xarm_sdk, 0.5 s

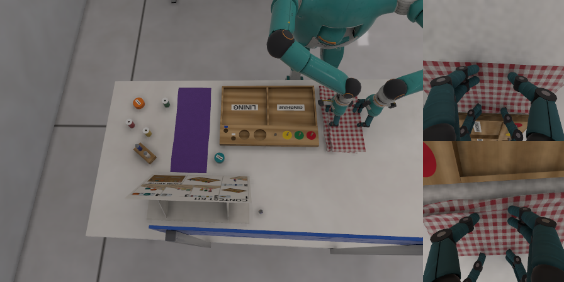R 498 -29 26, 0 0 -100, -100 0 0, 50, tips 0 -34 145, 12 33 147, -12 33 147. L 499 87 22, 0 -17 -99, 100 0 0, 50, tips 0 34 145, 12 -33 146, -12 -33 147. Base. Camera 1070 -409 1216, -35 -10 -93, -5 99 -9
right.set_servo_cartesian([498.4, -29.4, 26.2, 179.9, -0.3, -90.1])
right.set_gripper_position(334)
right.move_thumb(0.0, -33.8, 145.2)
right.move_index(11.5, 32.8, 146.7)
right.move_middle(-11.5, 33.0, 146.9)
left.set_servo_cartesian([498.7, 86.7, 22.3, -180.0, 9.6, 90.0])
left.set_gripper_position(335)
left.move_thumb(0.0, 34.0, 145.1)
left.move_index(11.5, -32.7, 146.5)
left.move_middle(-11.5, -32.8, 146.5)
base.move(0.0, 0.0, 0.0)

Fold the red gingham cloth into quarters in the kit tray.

right.set_servo_cartesian([498.3, -29.5, 22.0, 180.0, -0.3, -90.1])
right.set_gripper_position(337)
right.move_thumb(0.0, -33.6, 145.2)
right.move_index(11.5, 32.6, 146.7)
right.move_middle(-11.5, 32.9, 146.9)
left.set_servo_cartesian([498.8, 86.9, 19.1, -180.0, 9.8, 90.0])
left.set_gripper_position(340)
left.move_thumb(0.0, 34.3, 145.2)
left.move_index(11.5, -33.3, 146.5)
left.move_middle(-11.5, -33.4, 146.5)
base.move(-0.1, 0.1, 0.0)
